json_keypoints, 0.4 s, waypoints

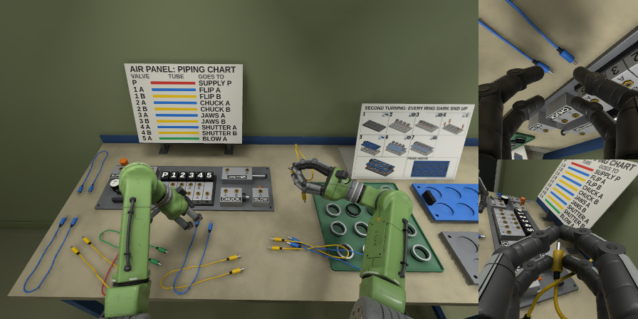R 581 -175 220, 54 84 -7, 79 -47 39, 0, tips 19 -4 147, 18 7 148, -18 11 147, -18 -13 147. L 505 155 97, 21 -30 -93, 82 58 0, 29, tips 18 23 147, 18 -23 147, -18 -23 147, -18 23 146. Base. Head 0 46. Camera 114 -1 747, 70 0 -72, 0 -100 0
{"right": {"points": [517.1, -275.6, 228.2, 573.6, -170.0, 215.7, 589.4, -179.4, 223.5], "thumb": [18.6, -4.2, 147.3], "index": [18.4, 6.8, 147.9], "middle": [-18.4, 10.8, 146.6], "ring": [-18.4, -13.0, 146.6]}, "left": {"points": [478.9, 191.0, 208.5, 524.7, 168.8, 97.1, 484.4, 140.5, 97.0], "thumb": [18.4, 22.5, 146.7], "index": [18.4, -22.7, 146.8], "middle": [-18.4, -22.9, 146.5], "ring": [-18.4, 22.7, 146.2]}, "base": [0.0, 0.0, 0.000], "head": [0.000, 0.798]}

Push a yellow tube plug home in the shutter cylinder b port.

{"right": {"points": [506.9, -250.9, 253.4, 563.5, -145.1, 243.5, 578.0, -153.7, 254.2], "thumb": [18.6, 5.4, 142.9], "index": [18.4, -6.3, 141.6], "middle": [-18.4, -0.2, 142.3], "ring": [-18.4, -1.9, 142.8]}, "left": {"points": [478.8, 191.1, 208.5, 524.6, 168.9, 97.1, 484.4, 140.6, 97.1], "thumb": [18.4, 22.6, 146.7], "index": [18.4, -23.0, 146.9], "middle": [-18.4, -23.1, 146.5], "ring": [-18.4, 22.8, 146.2]}}
